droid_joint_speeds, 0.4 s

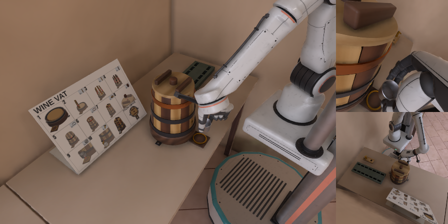R joints -71 17 121 -52 88 134, 291 305 867, 10 1 -100, 30 -95 2, 46, tips 21 31 176, 34 98 178, 9 98 178, -14 60 80, -31 59 73. Torso joints 483. Camera -69 865 1533, 53 -51 -68, -69 -72 0

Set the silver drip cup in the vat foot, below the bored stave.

[0.01, 0.17, -0.04, 0.03, -0.15, 0.11, 0.77, 0.000, 0.000, 0.000, 0.000, 0.000, 0.000, 0.000, 0.000, 0.000, 0.000, 0.000, 0.000, 0.000, 0.000, 0.000, 0.000]
